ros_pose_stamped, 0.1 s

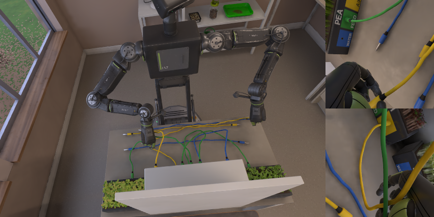R 404 -195 63, -4 -36 -93, 95 28 -15, 0, tips 18 53 99, 21 81 125, 7 45 63, -10 43 56, -22 42 50. L 337 444 78, -17 46 -87, -90 29 33, 2, tips 18 -34 106, 19 -56 108, 7 -45 63, -10 -43 56, -22 -42 51. Base. Camera 829 -43 1035, -56 -4 -83, 7 99 -10
right_pose: {position: {x: 0.4040, y: -0.1950, z: 0.0632}, orientation: {x: 0.578, y: 0.795, z: -0.162, w: 0.091}}
right_gripper: {position: 0.0000}
right_thumb: {thumb_x: 0.0179, thumb_y: 0.0532, thumb_z: 0.0990}
right_index: {index_x: 0.0210, index_y: 0.0807, index_z: 0.1249}
right_middle: {middle_x: 0.0066, middle_y: 0.0448, middle_z: 0.0628}
right_ring: {ring_x: -0.0097, ring_y: 0.0432, ring_z: 0.0558}
right_little: {little_x: -0.0219, little_y: 0.0418, little_z: 0.0505}
left_pose: {position: {x: 0.3368, y: 0.4444, z: 0.0783}, orientation: {x: -0.543, y: 0.801, z: 0.247, w: 0.060}}
left_gripper: {position: 0.0018}
left_thumb: {thumb_x: 0.0183, thumb_y: -0.0339, thumb_z: 0.1064}
left_index: {index_x: 0.0186, index_y: -0.0562, index_z: 0.1077}
left_middle: {middle_x: 0.0066, middle_y: -0.0453, middle_z: 0.0627}
left_ring: {ring_x: -0.0103, ring_y: -0.0430, ring_z: 0.0560}
left_little: {little_x: -0.0222, little_y: -0.0421, little_z: 0.0511}
base: {forward: 0.0000, left: 0.0000, turn_left: 0.000}

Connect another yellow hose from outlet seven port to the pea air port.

right_pose: {position: {x: 0.4235, y: -0.2005, z: 0.0752}, orientation: {x: 0.597, y: 0.788, z: -0.109, w: 0.100}}
right_thumb: {thumb_x: 0.0179, thumb_y: 0.0547, thumb_z: 0.0982}
right_index: {index_x: 0.0208, index_y: 0.0800, index_z: 0.1250}
right_middle: {middle_x: 0.0066, middle_y: 0.0448, middle_z: 0.0627}
right_ring: {ring_x: -0.0098, ring_y: 0.0425, ring_z: 0.0561}
right_little: {little_x: -0.0216, little_y: 0.0418, little_z: 0.0505}
left_pose: {position: {x: 0.3367, y: 0.4443, z: 0.0780}, orientation: {x: -0.542, y: 0.801, z: 0.247, w: 0.060}}
left_gripper: {position: 0.0000}
left_thumb: {thumb_x: 0.0199, thumb_y: -0.0494, thumb_z: 0.0998}
left_index: {index_x: 0.0229, index_y: -0.0384, index_z: 0.0930}
left_middle: {middle_x: 0.0066, middle_y: -0.0454, middle_z: 0.0627}
left_ring: {ring_x: -0.0106, ring_y: -0.0424, ring_z: 0.0558}
left_little: {little_x: -0.0218, little_y: -0.0422, little_z: 0.0511}
base: {forward: -0.0001, left: 0.0001, turn_left: 0.000}
